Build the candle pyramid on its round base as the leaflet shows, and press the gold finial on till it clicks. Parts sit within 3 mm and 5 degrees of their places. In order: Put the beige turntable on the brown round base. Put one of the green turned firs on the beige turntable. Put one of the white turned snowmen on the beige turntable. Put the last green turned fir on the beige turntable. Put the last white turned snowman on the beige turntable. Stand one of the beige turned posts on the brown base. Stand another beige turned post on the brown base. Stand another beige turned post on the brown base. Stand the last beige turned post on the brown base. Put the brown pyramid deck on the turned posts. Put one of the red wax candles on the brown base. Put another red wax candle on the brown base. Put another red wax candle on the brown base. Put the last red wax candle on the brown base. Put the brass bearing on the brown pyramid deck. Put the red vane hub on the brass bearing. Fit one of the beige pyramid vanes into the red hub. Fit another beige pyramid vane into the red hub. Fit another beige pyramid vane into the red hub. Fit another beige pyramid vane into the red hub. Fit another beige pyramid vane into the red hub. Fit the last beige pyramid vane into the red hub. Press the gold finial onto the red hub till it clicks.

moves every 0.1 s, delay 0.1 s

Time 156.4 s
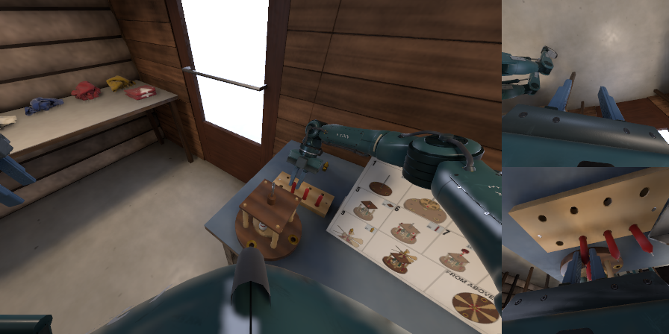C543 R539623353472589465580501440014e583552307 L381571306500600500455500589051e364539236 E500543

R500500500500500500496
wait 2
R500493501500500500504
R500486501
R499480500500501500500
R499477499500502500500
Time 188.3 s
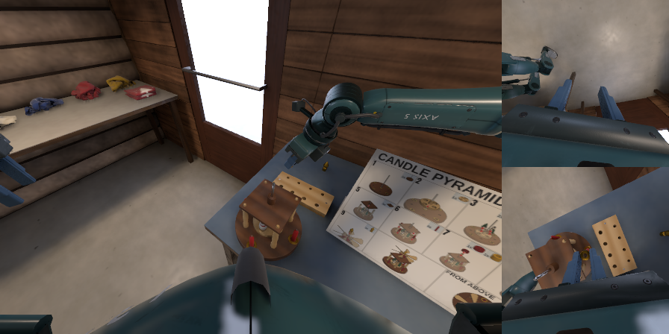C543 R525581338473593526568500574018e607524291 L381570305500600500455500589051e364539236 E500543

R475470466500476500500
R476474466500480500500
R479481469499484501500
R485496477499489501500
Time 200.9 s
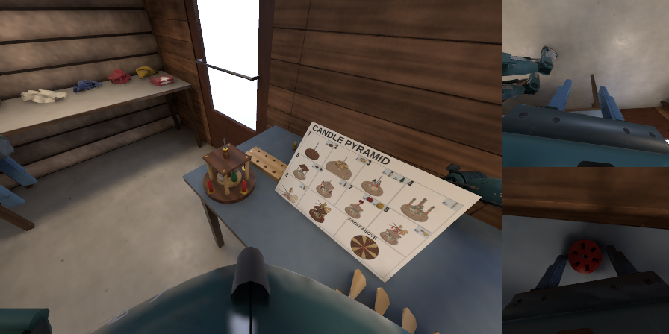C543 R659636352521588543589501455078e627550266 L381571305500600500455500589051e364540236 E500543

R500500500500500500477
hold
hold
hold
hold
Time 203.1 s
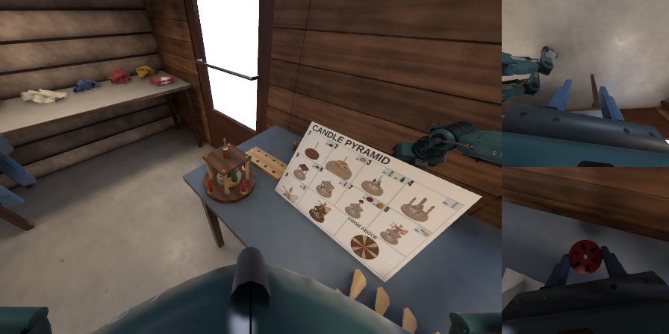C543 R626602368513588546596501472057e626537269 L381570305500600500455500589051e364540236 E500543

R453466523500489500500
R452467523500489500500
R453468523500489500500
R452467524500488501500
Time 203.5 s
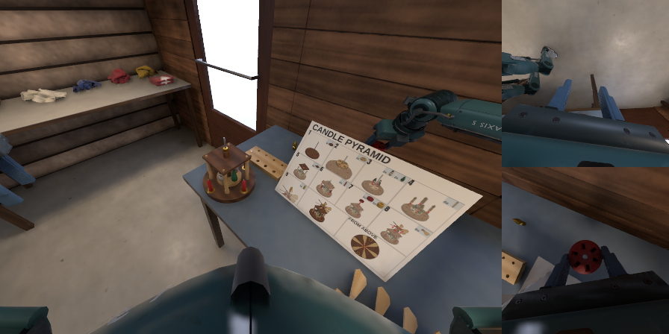C543 R606588377506588547599500488057e620532278 L381570306500600500455500589051e364540236 E500543

R453467524500488501500e479485524
R454467523500488500500e476483525
R453468522500487500500
R450469519500487500500
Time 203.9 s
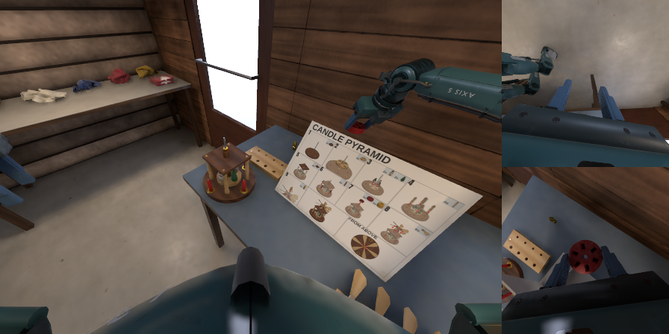C543 R586574387496588547600501506057e610526289 L381570305500600500455500589051e364540236 E500543

R448472515501487500500
R445476510501488500500
R442479505500488500500
R440484499500487500500
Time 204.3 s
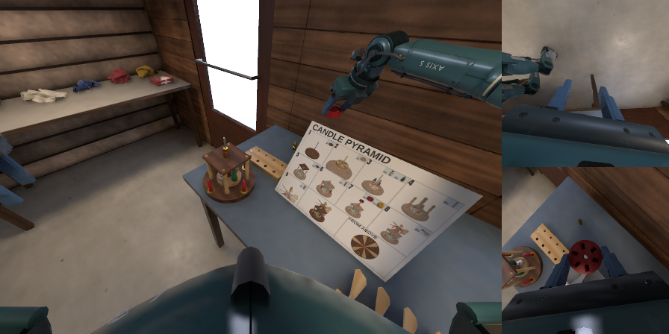C543 R563563391488588546597500524057e599522297 L381570305500600500455500589051e364540236 E500543

R440489493500487501500
R440493489500488501500
R441494487500488500500e479491509
R439495486500488500500
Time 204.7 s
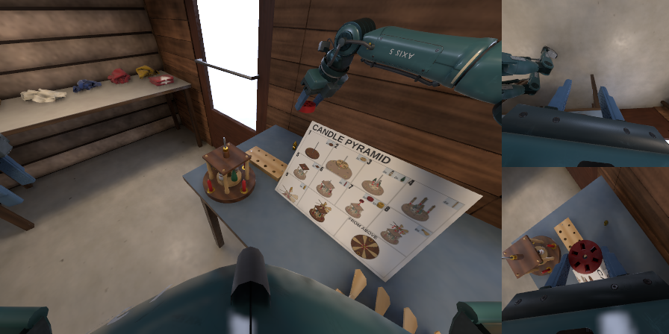C543 R538559387480588543591500542057e590519301 L381570305500600500455500589051e364540236 E500543

R440495486500489500500
R438495485500489501500
R439495485500490500500
R440495486500491500500
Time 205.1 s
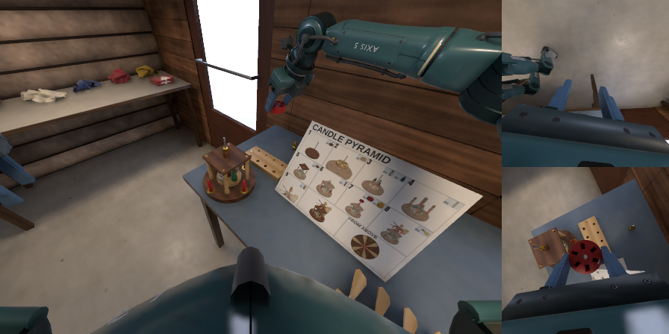C543 R512558381474588539583500556057e579517306 L381570305500600500455500589051e364540236 E500543

R439495486500491500500
R440499486500492501500
R441505486500492501500
R449518487501493500500
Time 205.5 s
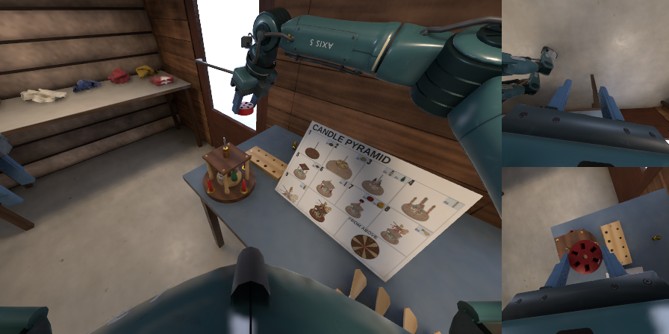C543 R486557375469588535576501566057e562517309 L381570305500600500455500589051e364540236 E500543

R460530490501495500500
R476534494500497500500
R490531497500498500500
R498523499
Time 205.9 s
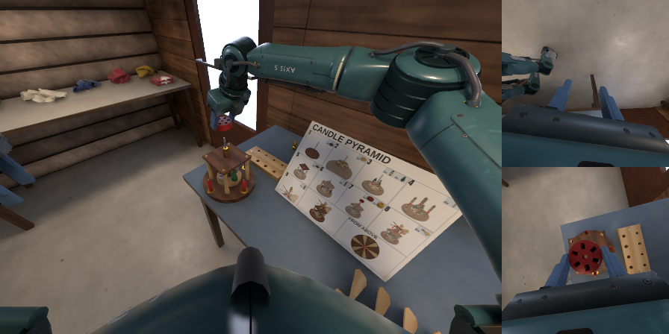C543 R475570372467588534572500570057e555523311 L381570305500600500455500589051e364540236 E500543

R500517499
R500509500
hold
hold
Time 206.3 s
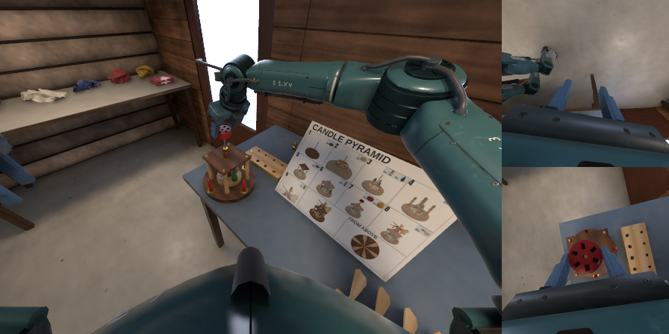C543 R475575371467588534572500570057e555525311 L381570305500600500455500589051e364540236 E500543

hold
hold
hold
R500499501
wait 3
R500502500
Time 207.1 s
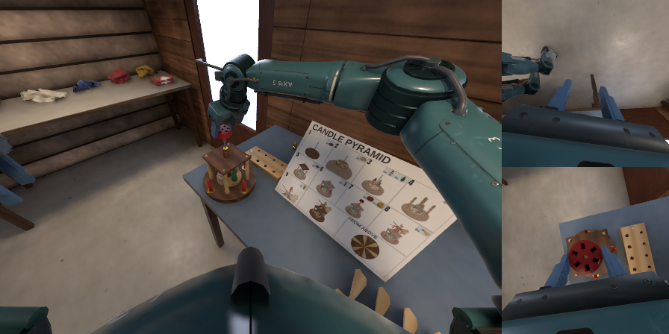C543 R475575372467588534572500570057e555525311 L381570305500600500455500589051e364540236 E500543

R500505501500501500500
R501507502
R501506502500501500500
R501505501
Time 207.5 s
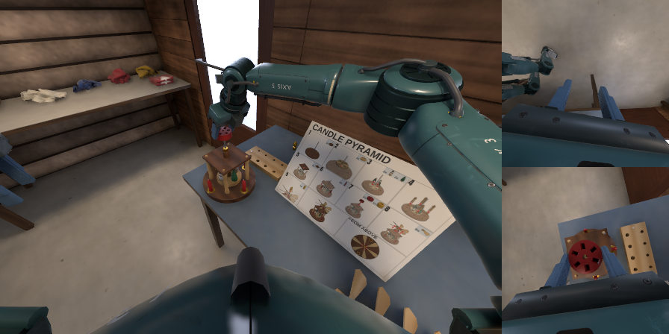C543 R475577372467588534573500569057e555526311 L381570305500600500455500589051e364540236 E500543

R500504500
R500504500
R500505500
R500509500
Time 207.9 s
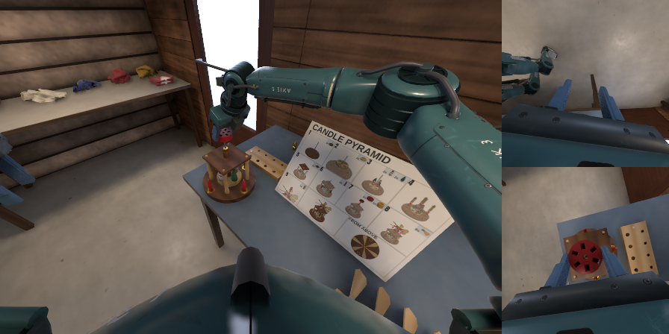C543 R475579372468588534573500569057e555527312 L381570305500600500455500589051e364540236 E500543

R500514500
R500515500
R500515500
R500513500
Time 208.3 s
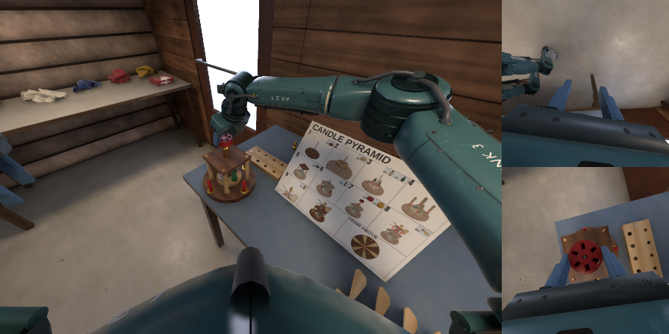C543 R475585373468588534573500569057e555530312 L381570305500600500455500589051e364540236 E500543

R500511500
R500508500
R500507500
R500505500
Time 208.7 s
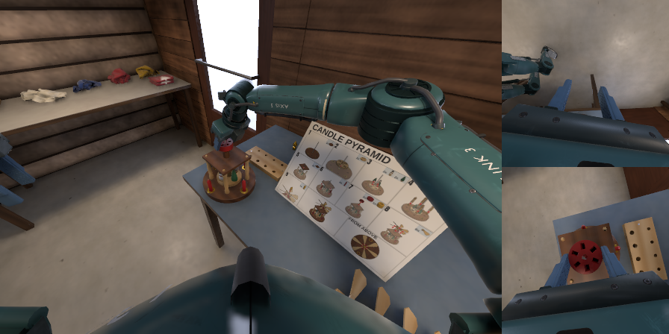C543 R475589373468588534573500569057e555532312 L381570305500600500455500589051e364540236 E500543

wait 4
R500501500
hold
hold
R500501500500500500514
hold
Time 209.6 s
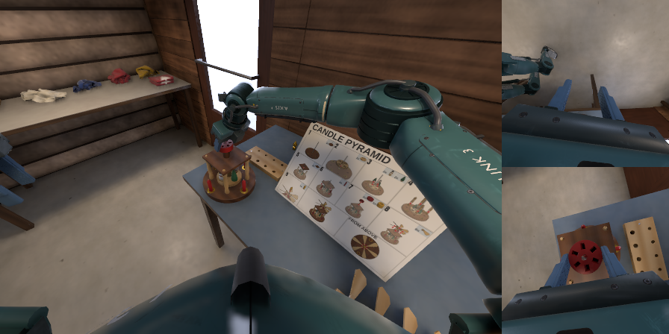C543 R475589373467588535573500569057e555532313 L381570305500600500455500589051e364540236 E500543

hold
hold
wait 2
E492500
E469500
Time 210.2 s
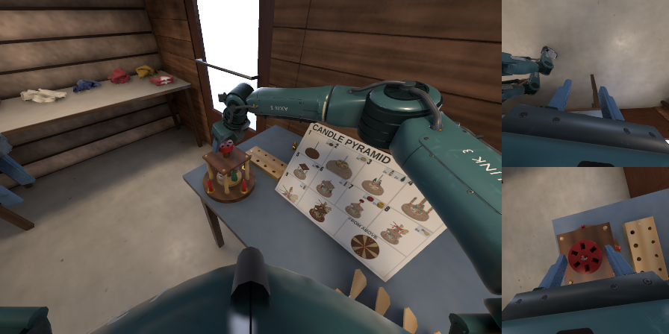C543 R475589373467588535573500569071e555532313 L381570305500600500455500589051e364540236 E500543

E436500
E404500
E384500
E382500
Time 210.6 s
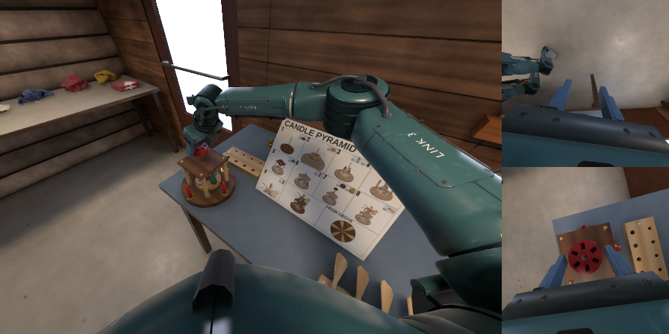C543 R438589361459588525552500586071e531532324 L366570271500600500433500574051e367540200 E484543

E400500
E433500
hold
hold
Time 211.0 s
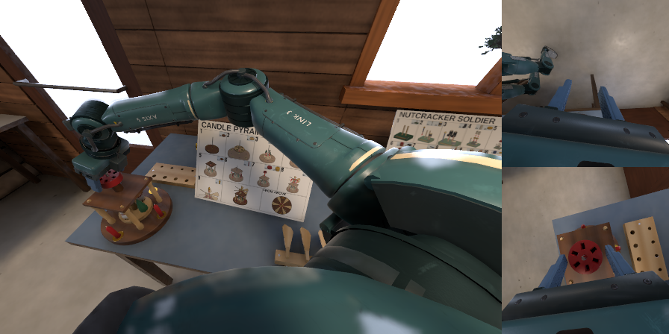C543 R391589327453588507514500599071e491532330 L360570216500600500409500542051e389540151 E461543

hold
hold
hold
hold
R505491499
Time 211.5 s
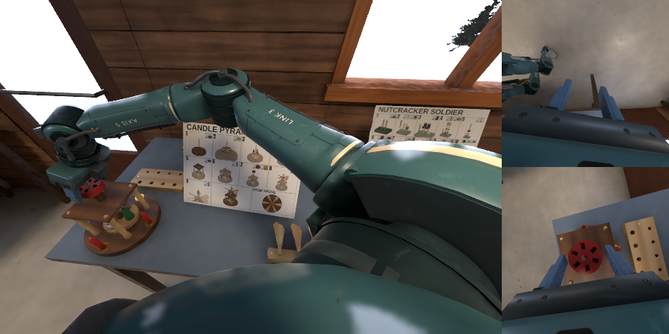C543 R389589324453588505511500599071e489532329 L360570212500600500408500539051e392540148 E460543

R510481499500500500465
R515468500499500500500
R520461503498501500500
R531462509496501501500
